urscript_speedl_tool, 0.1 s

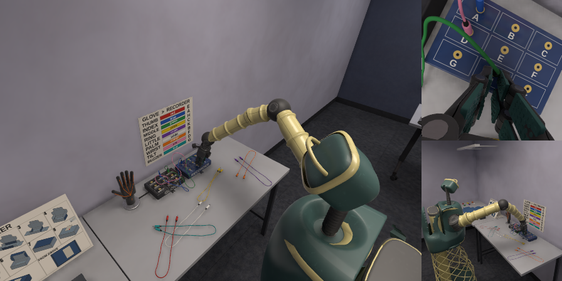R -48 1075 1268, -24 96 16, 55 0 84, 11. Base. Camera 1152, 2 58 82, 100 -3 0

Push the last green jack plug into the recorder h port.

speedl(in_tool([-0.006, 0.002, 0.017, 0.00, 0.00, 0.00]), a=5)
rq_move(243)
set_base([0.000, 0.000, 0.00])
